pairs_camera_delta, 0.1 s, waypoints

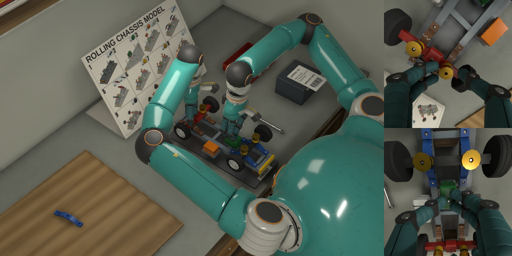R 126 14 1611, 0 67 74, -62 58 -53, 4, tips 0 -11 145, 12 10 146, -12 10 147. L -3 -36 1646, 1 67 74, -4 74 -67, 29, tips 0 24 145, 12 -23 147, -12 -23 146. Base. Camera 1315, -1 -67 -74

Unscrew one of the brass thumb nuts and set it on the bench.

R: position x=+1 y=+7 z=+9 rotation rx=-0.2 ry=+0.2 rz=-0.6 grip=+12 thumb thumb_x=+0 thumb_y=-7 thumb_z=+3 index index_x=+0 index_y=+9 index_z=+3 middle middle_x=+0 middle_y=+3 middle_z=+1 | L: position x=-1 y=+0 z=+1 rotation rx=-0.1 ry=-0.6 rz=-0.7 grip=-8 thumb thumb_x=+0 thumb_y=-5 thumb_z=+0 index index_x=+0 index_y=+5 index_z=+0 middle middle_x=+0 middle_y=+4 middle_z=+0 | base forward=+0 left=+0 turn_left=+0.0
